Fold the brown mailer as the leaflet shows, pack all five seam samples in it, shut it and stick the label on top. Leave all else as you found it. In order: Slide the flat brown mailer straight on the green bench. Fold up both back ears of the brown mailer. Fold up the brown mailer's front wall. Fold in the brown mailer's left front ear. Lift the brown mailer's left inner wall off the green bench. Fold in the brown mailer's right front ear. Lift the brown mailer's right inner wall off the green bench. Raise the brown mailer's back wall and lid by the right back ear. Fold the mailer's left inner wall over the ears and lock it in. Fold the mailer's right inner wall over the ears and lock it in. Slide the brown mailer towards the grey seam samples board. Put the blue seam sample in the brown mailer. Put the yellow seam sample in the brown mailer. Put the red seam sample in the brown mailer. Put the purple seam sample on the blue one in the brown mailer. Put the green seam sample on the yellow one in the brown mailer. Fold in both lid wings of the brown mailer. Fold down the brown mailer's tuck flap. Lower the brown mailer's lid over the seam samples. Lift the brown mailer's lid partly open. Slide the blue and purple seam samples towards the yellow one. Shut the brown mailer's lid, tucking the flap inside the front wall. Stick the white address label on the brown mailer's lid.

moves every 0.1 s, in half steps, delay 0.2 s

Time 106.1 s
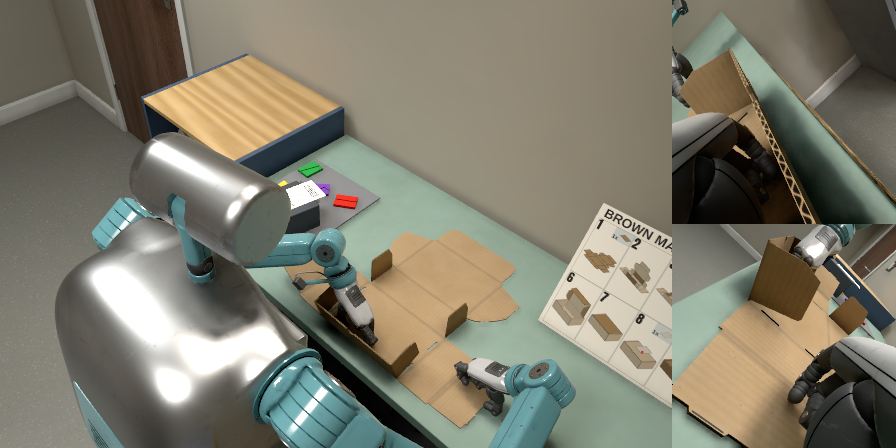C542 R567785435491599513439484578030t516515608i516576607m506544574e545739357 L506787473498600503430496571024t515480606i517426604m506457573e422746497

R485458517508500507500t500506497
R484456518508500507500
R482456519t500504498
R483456521t500502499
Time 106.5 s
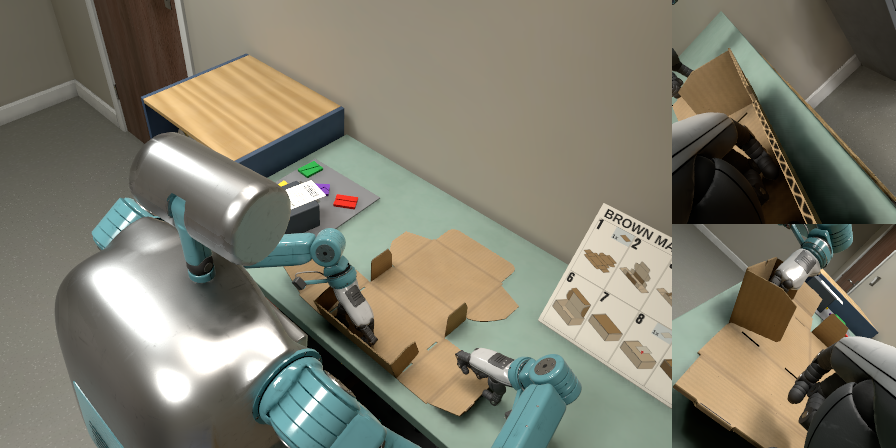C542 R565775437487597518440477577025t516519606i516576607m506544574e546738356 L506787474498600503430496571024t515480606i517426605m506457573e422746497

R482456522497500500500
R480458523492500496500t501500500
R478464527488500491500t501499500
R476470531484500490500t501498501
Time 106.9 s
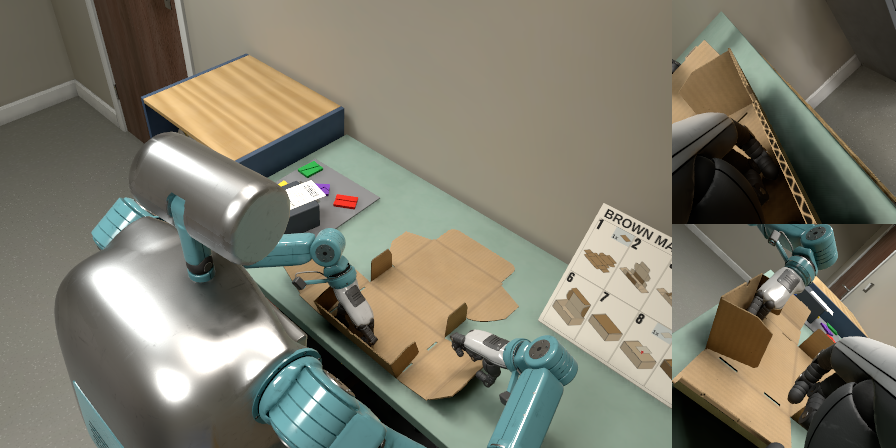C542 R561766440488598516440480577024t516521605i516576607m506544574e548736358 L506787474498600503430496571024t515480606i517425605m506457573e422746497

R473478531479500486500t500498501
R473486531475500481500t500498501
R475494530474500480500
R477498528473500478500t501499500
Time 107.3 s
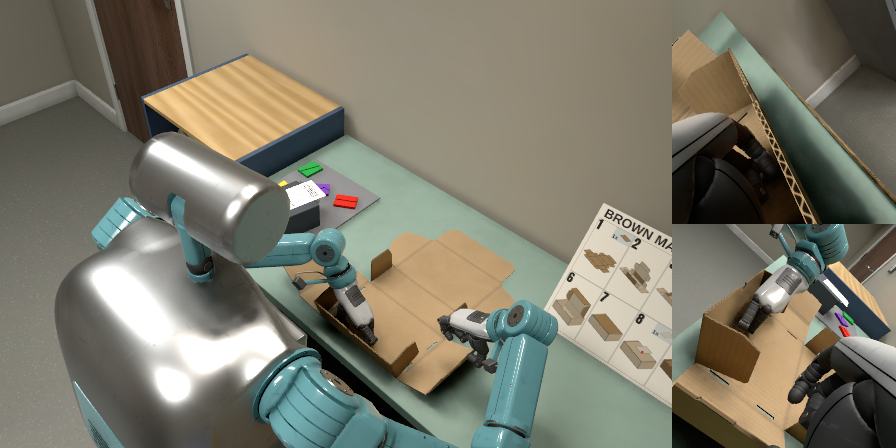C542 R556761446499600501438498579027t516518606i516576607m506544574e551733365 L506787474498600503430496571024t515480606i517425605m506457573e422746497

R477504528470500478500
R478508527473500478500
R486506518483500488500
hold
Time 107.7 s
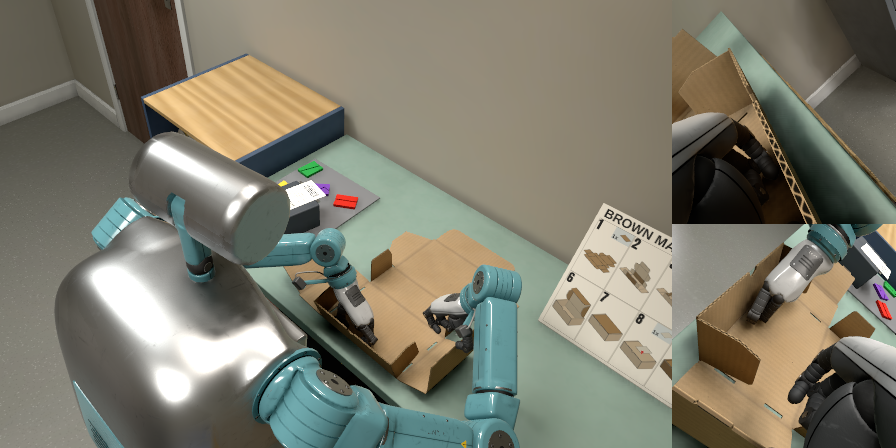C542 R551761451515597481440525576028t517517607i516576607m506544574e552729377 L506787474498600503430496571024t515480606i517425605m506457573e422746497

R501502502500500500500
Rt499500500
R504504499501500502500i500497500
R522510480512500509500i500495500
